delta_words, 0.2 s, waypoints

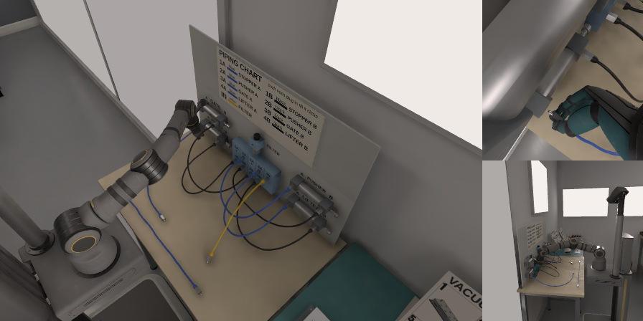R -188 976 1024, -24 61 75, 42 77 -49, 9, tips 10 29 104, 18 50 105, 4 51 105. Base. Camera 1058, 0 75 66, 100 -1 0

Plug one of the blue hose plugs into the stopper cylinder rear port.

R right 4 down 1 away 4 close 9t502516495i500492498m500493498 B500500500
